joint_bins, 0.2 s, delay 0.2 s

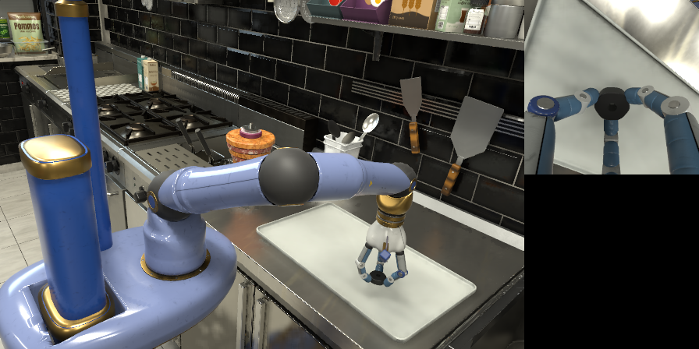R joints 87 62 75 100 -64 72 -88, 426 -308 68, 0 0 -100, -5 100 0, 31, tips 0 -24 146, 21 12 146, -19 10 145. Torso joints 591. Base. Camera -312 -729 673, 59 69 -41, 78 -63 6

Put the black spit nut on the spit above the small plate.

122 122 141 141 133 131 121 28 128 131 126 124 126 124 132 126 124 128 128 128 128
